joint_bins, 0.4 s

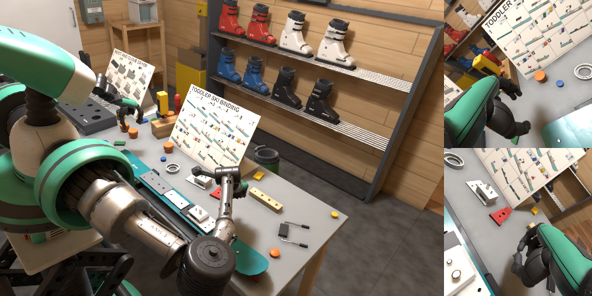R joints 47 77 -53 122 65 -52 19, 456 -250 84, -3 -2 -100, 89 45 -4, 0, tips 18 40 106, 18 60 107, 7 45 64, -10 42 57, -22 41 52. L joints 82 92 -76 134 62 -62 49, 432 302 170, 0 0 -100, -100 0 0, 52, tips 15 -13 124, 24 -80 125, 6 -80 126, -10 -40 66, -21 -39 59. Torso joints 253. Base. Camera -129 -750 817, 61 57 -55, 71 -71 5

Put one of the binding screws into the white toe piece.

119 163 128 153 152 149 102 0 128 128 128 128 128 128 128 128 128 128 128 128 128 128 128 128 128 128 128 128 128 128 137 128 128 128 128 128 128 128 128 128 128 128 128 128 128 128 128 128 128 128
